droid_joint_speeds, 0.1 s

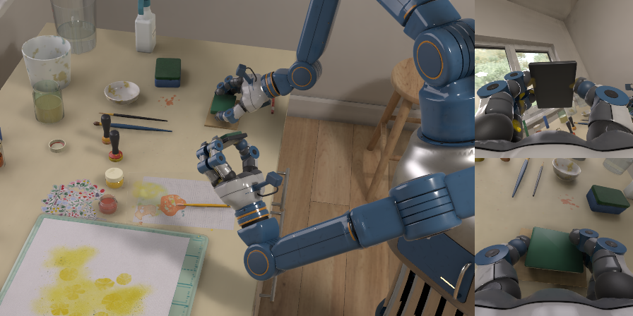R joints 99 49 20 115 -33 -51 61, 214 -648 37, 59 -61 -53, -64 -75 16, 58, tips 0 -42 116, 15 29 115, -15 48 117. L joints -14 103 20 48 93 88 -85, 471 -300 238, -9 -77 63, -94 -14 -31, 49, tips 0 36 116, 15 -35 117, -16 -36 117. Torso joints 180. Camera 1175 610 1142, -49 -61 -63, -80 60 5

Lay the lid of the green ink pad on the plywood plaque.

[0.00, 0.00, 0.00, 0.00, 0.00, 0.00, 0.00, 0.63, 0.000, 0.000, 0.000, 0.000, 0.000, 0.000, 0.000, 0.000, 0.000, 0.00, 0.00, 0.00, 0.00, 0.00, 0.00, 0.00, 0.70, 0.000, 0.000, 0.000, 0.000, 0.000, 0.000, 0.000, 0.000, 0.000, 0.000]
